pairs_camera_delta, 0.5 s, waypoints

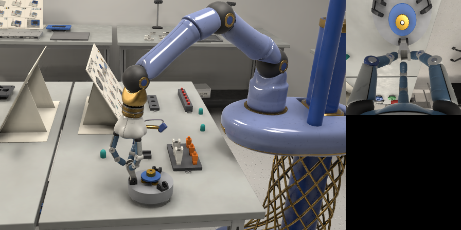R -132 136 1171, -13 93 35, -35 29 -89, 21, tips 0 -21 146, 20 11 146, -10 6 142. Base. Camera 1526, 4 -92 -39

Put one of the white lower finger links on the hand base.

position x=+0 y=+1 z=+0 grip=+9 thumb thumb_x=+0 thumb_y=-6 thumb_z=+0 index index_x=+5 index_y=+3 index_z=+0 middle middle_x=-6 middle_y=+4 middle_z=+1
